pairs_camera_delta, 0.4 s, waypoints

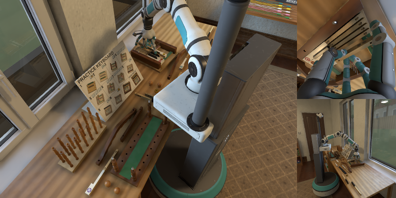R -4 -394 1514, 0 65 76, 59 -61 53, 6, tips 0 -11 146, 89 -29 145, 7 9 146, -6 9 146, -89 -29 146. Base. Camera 1017, 0 -63 -77

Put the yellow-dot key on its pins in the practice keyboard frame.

position x=+0 y=+6 z=+7 rotation rx=+0.0 ry=-0.2 rz=-0.4 grip=+5 thumb thumb_x=+0 thumb_y=+27 thumb_z=-19 index index_x=+0 index_y=+0 index_z=+0 middle middle_x=-6 middle_y=-22 middle_z=-15 ring ring_x=+6 ring_y=-22 ring_z=-14 little little_x=+0 little_y=+0 little_z=+0 | base forward=+0 left=+0 turn_left=+0.0
